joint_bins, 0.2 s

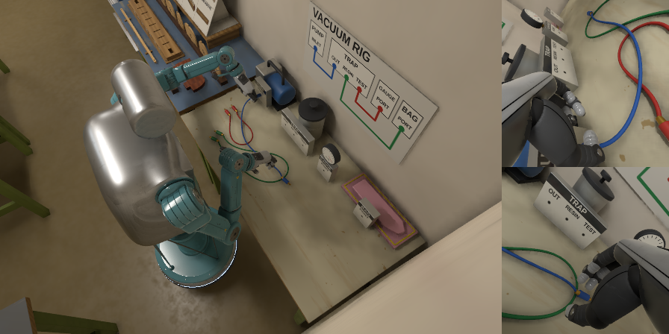R joints 20 5 -30 144 -12 -115 24, 396 -126 103, 7 0 -100, 100 0 7, 34, tips 15 23 124, 21 71 125, 4 71 125. L joints 49 41 -31 92 77 -78 -54, 544 237 70, 19 4 -98, -21 98 0, 14, tips 17 -26 107, 17 -68 108, 6 -43 74. Torso joints 275. Base. Camera 114 -662 1179, 20 46 -87, 87 -50 -6

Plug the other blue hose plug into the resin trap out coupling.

128 128 128 128 128 128 128 89 128 128 128 128 128 128 128 128 128 118 133 129 152 109 136 168 37 128 128 128 128 128 128 128 128 128 128 128 128 128
